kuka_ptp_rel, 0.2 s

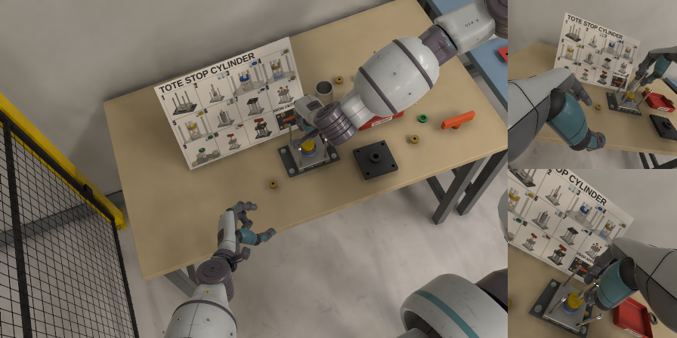R joints 128 18 -116 107 52 -77 113, 732 59 163, 9 -1 -100, 97 -22 9, 10, tips 22 38 153, 34 69 155, 9 68 155. L joints -11 98 4 120 -9 7 146, 580 317 142, 2 -76 -64, -100 -3 0, 42, tips 22 -14 153, 22 -101 155, 8 -54 93. Torso joints 452. Base. Camera 121 445 1350, 44 -14 -89, -52 -85 -12

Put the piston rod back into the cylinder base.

R: PTP_REL {A1 0.64, A2 0.09, A3 0.12, A4 0.11, A5 0.75, A6 0.05, A7 -0.32}
R: GRIP(0.0)
R: SET_thumb({thumb_x -0.1, thumb_y 5.1, thumb_z -1.5})
R: SET_index({index_x -0.4, index_y -0.6, index_z -1.2})
R: SET_middle({middle_x -0.5, middle_y -2.5, middle_z -1.3})
L: PTP_REL {A1 -1.15, A2 -0.02, A3 0.98, A4 -0.12, A5 0.09, A6 -0.03, A7 -0.14}
L: GRIP(42.7)
SET_torso({t1 1.0})
